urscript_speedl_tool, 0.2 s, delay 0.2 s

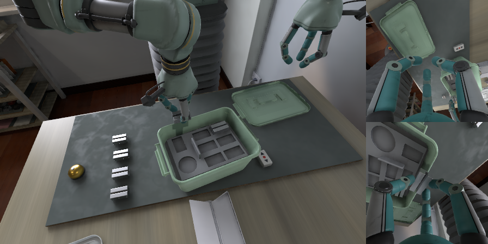R -36 367 356, -4 99 11, -30 -12 95, 26, tips 0 -36 147, 12 6 146, -13 5 147. L 295 293 452, 0 100 0, 35 0 -94, 23, tips 0 20 146, 17 -10 146, -17 -10 146. Base. Camera 554, -5 76 64, 100 7 0

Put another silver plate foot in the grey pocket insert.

speedl(in_tool([-0.046, -0.033, 0.082, -0.01, 0.01, -0.02]), a=5) # right
rq_move(215) # right
set_thumb([0.000, 0.000, 0.000]) # right
set_index([0.000, 0.000, 0.000]) # right
set_middle([0.000, 0.000, 0.000]) # right
speedl(in_tool([0.002, 0.000, 0.000, 0.00, 0.00, 0.00]), a=5) # left
rq_move(213) # left
set_thumb([0.000, 0.000, 0.000]) # left
set_index([0.000, 0.000, 0.000]) # left
set_middle([0.000, 0.000, 0.000]) # left
set_base([0.000, 0.000, 0.00])
